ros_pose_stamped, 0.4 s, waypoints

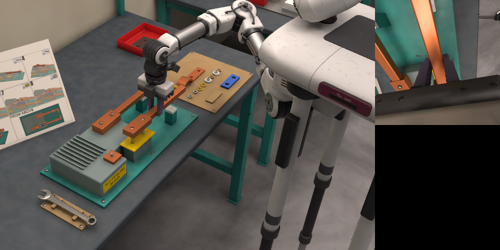R 596 205 977, 0 0 -100, -98 -18 0, 24. Base. Camera -383 1175 2044, 51 -59 -63, -73 -68 5
pose: {position: {x: 0.5955, y: 0.2050, z: 0.9774}, orientation: {x: -0.768, y: 0.640, z: 0.002, w: 0.001}}
gripper: {position: 0.0238}
base: {forward: 0.0000, left: 0.0000, turn_left: 0.000}

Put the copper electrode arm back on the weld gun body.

pose: {position: {x: 0.5940, y: 0.2056, z: 0.9746}, orientation: {x: -0.768, y: 0.640, z: -0.005, w: -0.006}}
gripper: {position: 0.0000}
base: {forward: 0.0001, left: 0.0000, turn_left: 0.000}
